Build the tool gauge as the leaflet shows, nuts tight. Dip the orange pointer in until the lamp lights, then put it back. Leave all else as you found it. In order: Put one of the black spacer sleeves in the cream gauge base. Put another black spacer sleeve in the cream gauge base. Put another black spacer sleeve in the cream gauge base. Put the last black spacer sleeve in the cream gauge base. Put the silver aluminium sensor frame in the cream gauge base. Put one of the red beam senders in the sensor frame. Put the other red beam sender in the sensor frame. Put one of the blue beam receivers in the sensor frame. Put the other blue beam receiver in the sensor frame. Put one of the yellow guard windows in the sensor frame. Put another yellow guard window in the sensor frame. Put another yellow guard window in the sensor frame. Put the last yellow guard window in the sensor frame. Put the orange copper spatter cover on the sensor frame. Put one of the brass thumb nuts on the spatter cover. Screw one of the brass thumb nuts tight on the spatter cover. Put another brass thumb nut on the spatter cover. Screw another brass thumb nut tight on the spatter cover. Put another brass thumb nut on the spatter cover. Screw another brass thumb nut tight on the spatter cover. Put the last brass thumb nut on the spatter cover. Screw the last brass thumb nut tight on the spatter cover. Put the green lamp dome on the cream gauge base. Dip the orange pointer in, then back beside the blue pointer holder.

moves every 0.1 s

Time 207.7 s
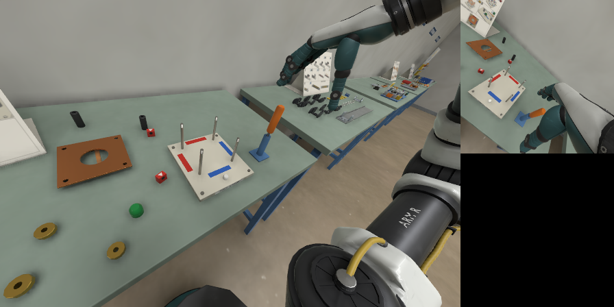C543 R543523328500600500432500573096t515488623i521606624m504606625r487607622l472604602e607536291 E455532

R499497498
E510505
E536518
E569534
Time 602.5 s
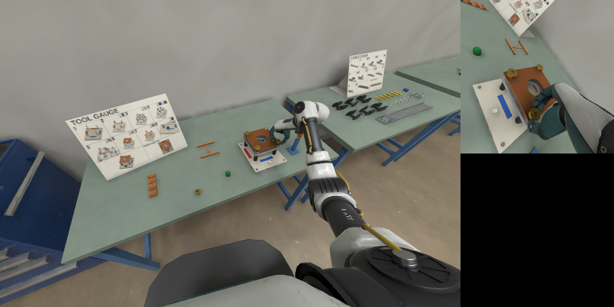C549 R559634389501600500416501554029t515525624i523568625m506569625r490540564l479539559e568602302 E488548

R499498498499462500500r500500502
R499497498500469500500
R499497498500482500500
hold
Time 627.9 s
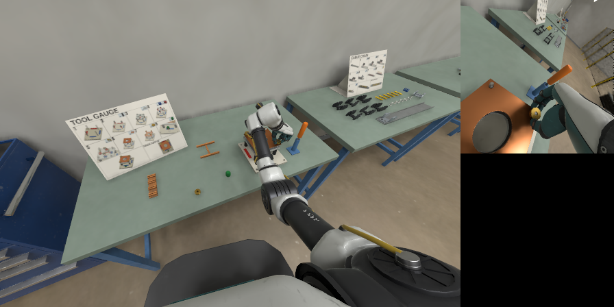C549 R559635389500600500592500539018t511530624i524562625m506564625r490543556l478542551e535609302 E488548

R499496498500503500500
Rt513533486
hold
R499497498500510500500
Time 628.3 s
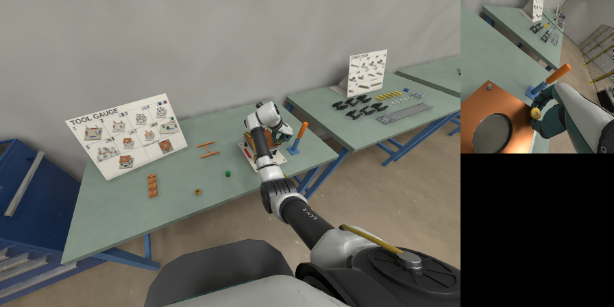C549 R559635389500600500594500535018t511530624i524562625m507564626r490543556l478542551e535609302 E488548

R499497498500527500500
R499497498500530500500
R499496498500519500500t514533485i496483493
hold
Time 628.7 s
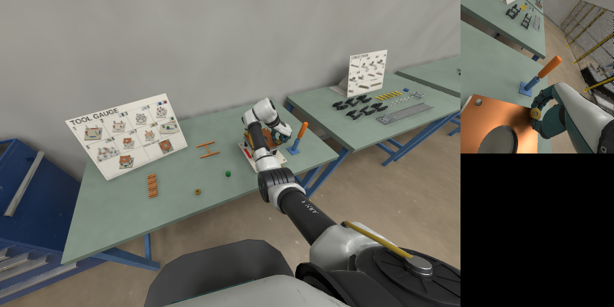C549 R560635389500600500600500505018t510530623i524562624m507565626r490543556l478542551e533602307 E488548

hold
hold
Rt509518495i498491497m499490496
Rt499500500i500499500m500499500
Rt500498500i500502500m500502500
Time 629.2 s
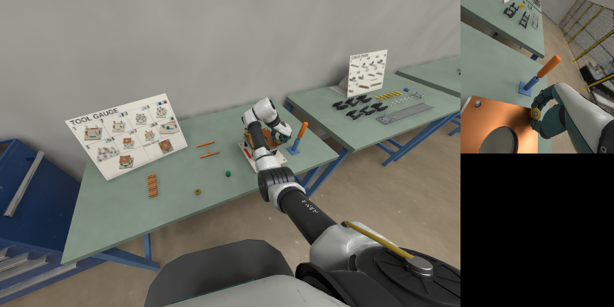C549 R559634389500600500600500504020t510529624i524563625m507565626r490543556l478542551e532602308 E488548

Rt500496500i500504500m500504500
Rt502495500i499505500m500504499r500499502l500499501
Rt504496500i499506500m499503499r500498504l500499503
Ri500504500r500499503
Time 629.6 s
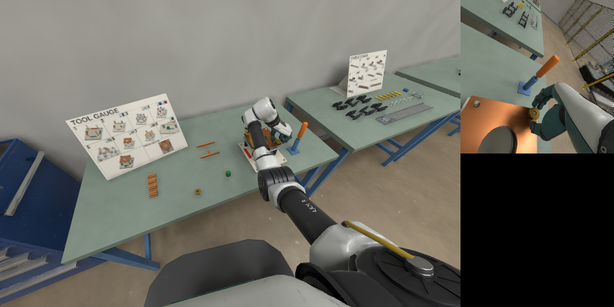C549 R559634389500600500600500503031t511524624i524569625m507570625r490542558l478541552e533601309 E488548

Rt503500500i500501500m499500500r500499506l501499505
R499499499500498500500i500499500m500499500
R499497498500495500500r500499505l500500503
R499497498500484500500r500500502l500500502
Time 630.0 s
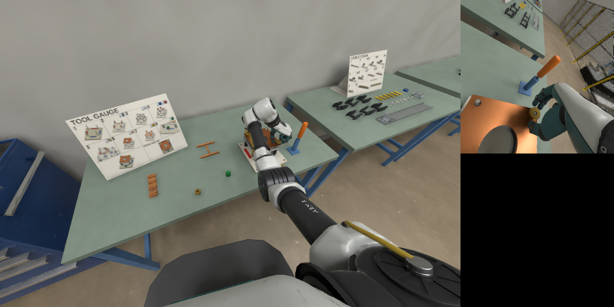C549 R559634389500600500600500506031t514524624i524570625m506569625r490540564l478540557e533602308 E488548

R499497499500467500500r500500502
R500499498500454500500
R500498498500448500500l501500501
R500498498500448500500
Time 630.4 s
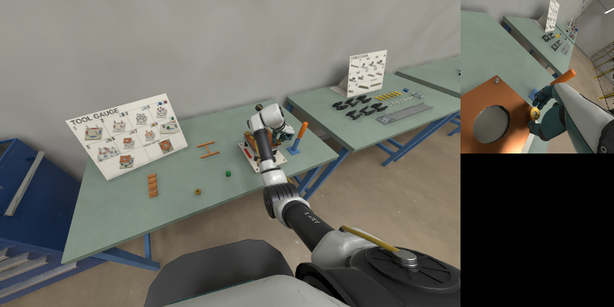C549 R560634389500600499581501559031t514524624i524570625m506569625r490540566l478540559e539613298 E488548

R499498499501448500500l500499501
R499498499501448500500
R499498499500447500500
R499498499500447501500
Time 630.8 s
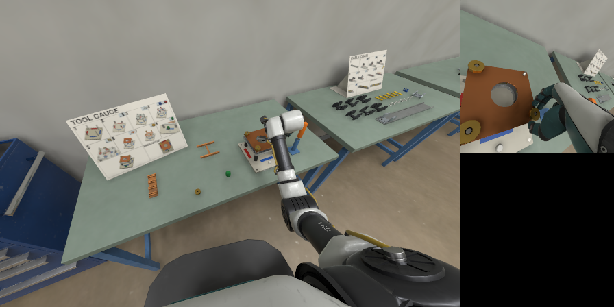C549 R559634389501600499521500598031t514524624i524570625m506569625r490540566l478539560e553617292 E488548

R499498499500448501500l501500500
R499497499500459501500
R499497499500479501500
hold
